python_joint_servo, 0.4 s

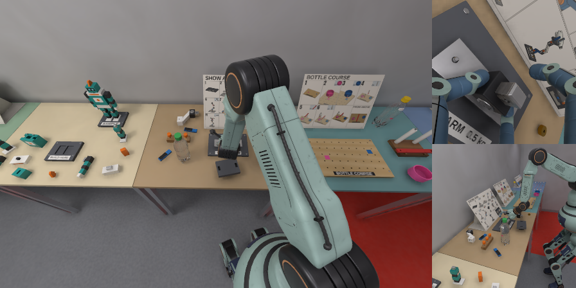R joints -4 47 119 31 -43 56, 543 -41 60, 68 -29 -67, -4 -93 36, 53, tips 0 -29 146, 37 21 147, -25 20 150. Torso joints 262. Base. Camera 42 188 780, 55 -18 -82, -30 -95 0
arm.servo_j([-0.077, 0.814, 2.077, 0.538, -0.753, 0.977])
arm.gripper.move(0.053)
arm.move_thumb(0.000, -0.029, 0.146)
arm.move_index(0.037, 0.021, 0.147)
arm.move_middle(-0.025, 0.020, 0.150)
torso.move(0.262)
base.move(0.000, 0.000, 0.000)

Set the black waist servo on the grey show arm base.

arm.servo_j([-0.073, 0.841, 2.066, 0.524, -0.766, 0.990])
arm.gripper.move(0.037)
arm.move_thumb(0.000, -0.020, 0.143)
arm.move_index(0.037, 0.022, 0.147)
arm.move_middle(-0.016, 0.009, 0.146)
